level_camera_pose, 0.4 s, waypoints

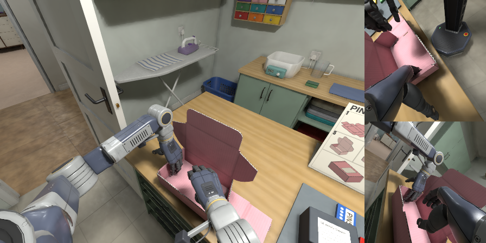R 41 515 287, -10 87 47, -27 -48 83, 41, tips 15 19 124, 21 75 125, 4 75 125, -12 76 122, -28 77 109. L -79 596 440, -35 89 28, -69 -45 57, 96, tips 15 12 123, 21 -106 124, 4 -106 125, -12 -107 121, -26 -94 106. Base. Head 14 40. Camera 1488, 0 65 76, 100 0 0
R510629322490587547473452583041t500500500i500500500m500500500r500500500l500500500 L480649360465589528431455557096t500500500i500500500m500500500r500500500l500500500 B500500500 E500500

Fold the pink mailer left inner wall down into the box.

R499629325487581557500443582041 L479651361463588529431453555096t500500501i500509502m497492500l500504502
